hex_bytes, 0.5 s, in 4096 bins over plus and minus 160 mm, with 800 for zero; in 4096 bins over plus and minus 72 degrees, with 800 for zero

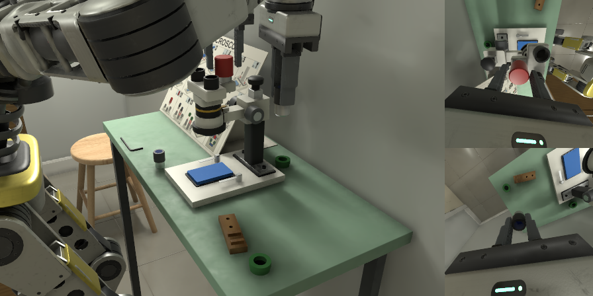R 88 198 581, 0 100 0, -23 0 97, 26. L 1 210 817, 1 100 0, -97 1 -25, 48. Base. Camera 484, 0 44 90, 100 1 0

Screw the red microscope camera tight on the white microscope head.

800800800800800800FFF800800800800800800C11800800800
